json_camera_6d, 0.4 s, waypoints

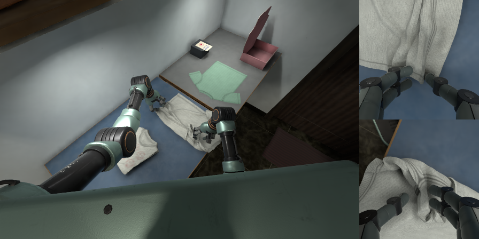R 114 95 763, -26 48 84, -95 -28 -14, 30, tips 0 -24 145, 12 23 147, -12 23 147. L -121 -77 859, 24 38 89, -61 77 -17, 19, tips 0 18 145, 12 -18 146, -12 -18 146. Base. Camera 1540, 0 -49 -87
{"right": {"position": [0.114, 0.095, 0.763], "rotation": [-0.171, 0.831, -0.530, -0.949, -0.283, -0.137], "gripper": 0.030, "thumb": [0.000, -0.024, 0.145], "index": [0.012, 0.023, 0.147], "middle": [-0.012, 0.023, 0.147]}, "left": {"position": [-0.121, -0.077, 0.859], "rotation": [0.753, 0.505, -0.421, -0.612, 0.773, -0.167], "gripper": 0.019, "thumb": [0.000, 0.018, 0.145], "index": [0.012, -0.018, 0.146], "middle": [-0.012, -0.018, 0.146]}, "base": [0.000, 0.000, 0.000]}

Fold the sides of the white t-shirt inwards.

{"right": {"position": [0.109, 0.102, 0.780], "rotation": [-0.171, 0.824, -0.540, -0.949, -0.285, -0.134], "gripper": 0.030, "thumb": [0.000, -0.025, 0.146], "index": [0.012, 0.023, 0.147], "middle": [-0.012, 0.023, 0.147]}, "left": {"position": [-0.120, -0.070, 0.877], "rotation": [0.752, 0.495, -0.435, -0.610, 0.773, -0.174], "gripper": 0.020, "thumb": [0.000, 0.019, 0.145], "index": [0.012, -0.018, 0.147], "middle": [-0.012, -0.018, 0.146]}, "base": [0.000, 0.000, 0.000]}
